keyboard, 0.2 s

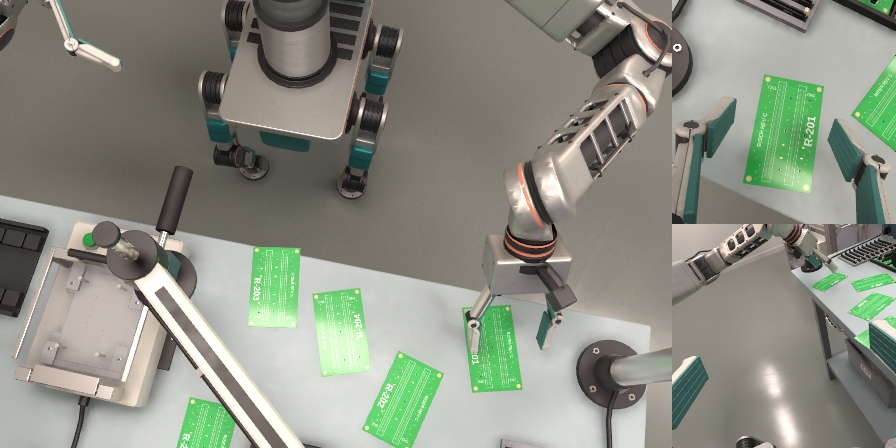R -257 693 511, 87 31 -39, -43 7 -90, 144. L 246 906 111, 3 82 -56, -100 0 -5, 90. Camera 974, -1 95 30, 100 1 0

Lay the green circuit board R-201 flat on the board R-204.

L> a6 f25 s3
